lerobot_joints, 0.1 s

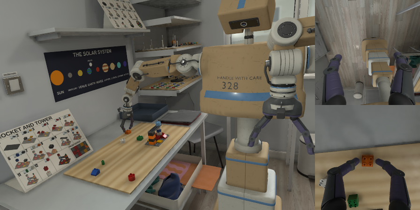R joints 25 91 -147 55 33 18 -64, -76 -796 44, -3 -21 -98, -99 13 1, 39, tips 0 -28 146, 0 28 147. L joints 115 10 -101 91 -83 23 -100, 391 120 280, 0 0 -100, 0 -100 0, 126, tips 0 75 146, 0 -74 147. Torso joints 545. Base. Camera 1032 101 591, -84 -48 -27, -47 88 -10
{"right_j1.pos": 24.9, "right_j2.pos": 90.7, "right_j3.pos": -147.5, "right_j4.pos": 55.1, "right_j5.pos": 32.6, "right_j6.pos": 18.2, "right_j7.pos": -64.1, "right_grip.pos": 31, "right_thumb_x.pos": 0.0, "right_thumb_y.pos": -28.1, "right_thumb_z.pos": 145.7, "right_index_x.pos": 0.0, "right_index_y.pos": 27.7, "right_index_z.pos": 146.5, "left_j1.pos": 114.6, "left_j2.pos": 10.4, "left_j3.pos": -101.2, "left_j4.pos": 91.0, "left_j5.pos": -82.9, "left_j6.pos": 23.4, "left_j7.pos": -100.2, "left_grip.pos": 100, "left_thumb_x.pos": 0.0, "left_thumb_y.pos": 74.6, "left_thumb_z.pos": 146.0, "left_index_x.pos": 0.0, "left_index_y.pos": -74.1, "left_index_z.pos": 146.5, "t1.pos": 545.0, "forward.pos": 0.0, "left.pos": 0.0, "turn_left.pos": 0.0}

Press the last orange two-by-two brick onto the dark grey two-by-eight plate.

{"right_j1.pos": 18.5, "right_j2.pos": 86.9, "right_j3.pos": -147.9, "right_j4.pos": 51.8, "right_j5.pos": 38.2, "right_j6.pos": 15.2, "right_j7.pos": -57.7, "right_grip.pos": 31, "right_thumb_x.pos": 0.0, "right_thumb_y.pos": -27.8, "right_thumb_z.pos": 145.7, "right_index_x.pos": 0.0, "right_index_y.pos": 27.0, "right_index_z.pos": 146.4, "left_j1.pos": 114.6, "left_j2.pos": 10.4, "left_j3.pos": -101.1, "left_j4.pos": 91.1, "left_j5.pos": -82.9, "left_j6.pos": 23.4, "left_j7.pos": -100.1, "left_grip.pos": 100, "left_thumb_x.pos": 0.0, "left_thumb_y.pos": 74.6, "left_thumb_z.pos": 146.0, "left_index_x.pos": 0.0, "left_index_y.pos": -74.1, "left_index_z.pos": 146.5, "t1.pos": 545.1, "forward.pos": 0.2, "left.pos": 0.0, "turn_left.pos": 0.0}
